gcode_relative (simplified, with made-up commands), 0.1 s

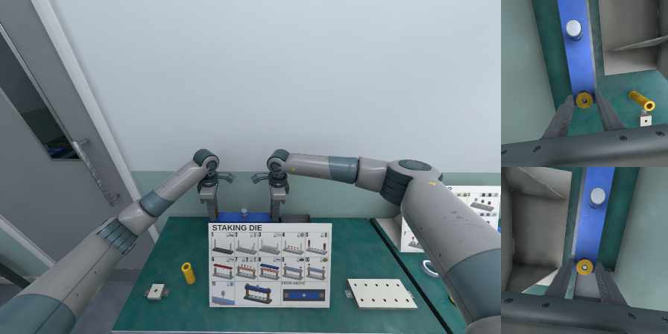R 653 -105 979, 0 0 -100, 100 0 0, 46. L 658 150 979, 0 1 -100, -100 0 0, 45. Base. Camera 147 -1 1549, 84 -1 -55, -1 -100 0

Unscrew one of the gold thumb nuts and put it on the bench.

T2 G91 G1 X0.0 Y0.0 Z0.0 A0.0 B-0.2 C0.0 S43.7
